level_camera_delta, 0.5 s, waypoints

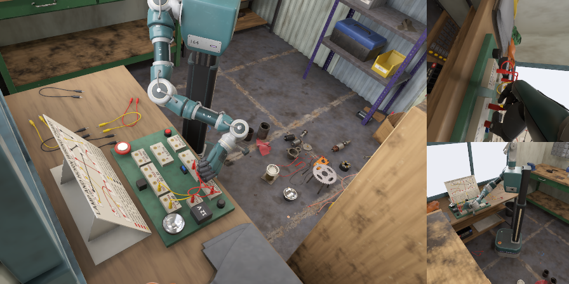R 70 952 698, -77 64 -1, 1 0 -100, 9, tips 17 30 106, 18 64 108, 6 43 76, -10 41 66, -22 39 58. Base. Camera 1791, 10 74 67, 99 -14 0

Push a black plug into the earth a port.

R537434506502489482501t500500500i500500500m500500499r500500500l500500500 B500500500
